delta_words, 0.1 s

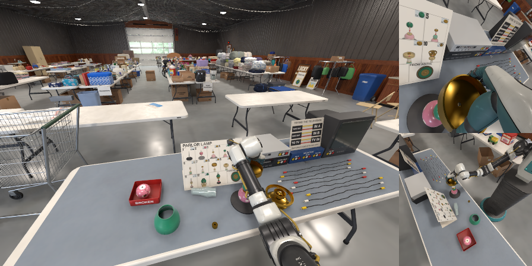R 261 532 607, 0 100 0, 60 0 80, 96, tips 15 -17 120, 21 110 122, 4 108 125, -12 103 122, -28 102 104. Base. Camera 1530, 0 47 88, 100 0 0

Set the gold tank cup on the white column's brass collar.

R right 1 down 5 away 1t498505501i499494502m500495501r500498500l500500500 B500500500
